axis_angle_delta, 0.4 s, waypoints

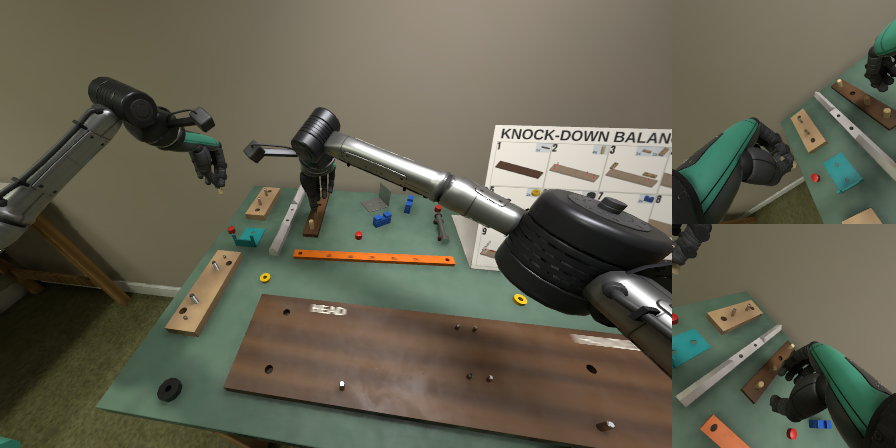R 602 135 102, -1 -1 -100, 97 26 -1, 30, tips 15 24 125, 21 69 125, 4 69 125, -12 70 122, -28 72 109. L 584 351 152, 0 0 -100, -100 2 0, 0, tips 16 -44 123, 21 -50 124, 3 -60 127, -12 -50 122, -27 -52 109. Base. Head 8 33. Camera 151 13 437, 74 12 -66, 14 -99 -2

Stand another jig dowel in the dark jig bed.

right position: 0.5 1.5 -3.6; rotation: 0.64 -0.76 -0.13 0.5; gripper: 3.0; thumb: 0.0 0.0 0.0; index: 0.0 0.1 0.0; middle: 0.0 0.0 0.0; little: 0.0 0.1 0.0
left position: -2.0 2.6 0.1; rotation: -0.22 0.66 0.72 0.4; thumb: 0.2 -1.6 -0.7; index: -0.1 0.6 -0.3; middle: 0.2 1.1 -0.5; ring: 0.0 0.0 0.0; little: 0.0 0.0 0.0
base: 0.0 0.0 0.0
